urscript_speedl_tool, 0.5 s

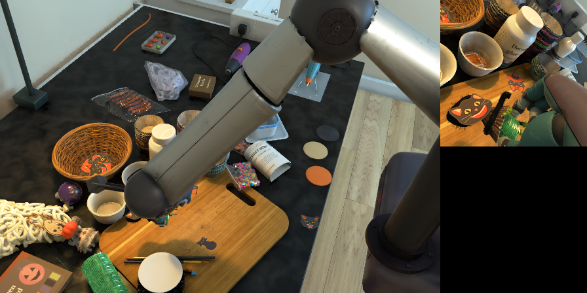R -72 698 505, 0 100 0, 17 0 99, 14, tips 14 25 124, 16 64 126, 6 45 62, -10 42 56, -22 42 51. Camera 793, 4 70 71, 100 -6 0

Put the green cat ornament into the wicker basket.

speedl(in_tool([0.003, 0.003, -0.058, 0.00, 0.00, 0.00]), a=5)
rq_move(255)
set_thumb([0.003, 0.000, 0.001])
set_index([0.000, 0.000, 0.000])
set_middle([0.000, 0.000, 0.000])
set_ring([-0.002, 0.002, 0.000])
set_little([0.000, 0.000, 0.000])
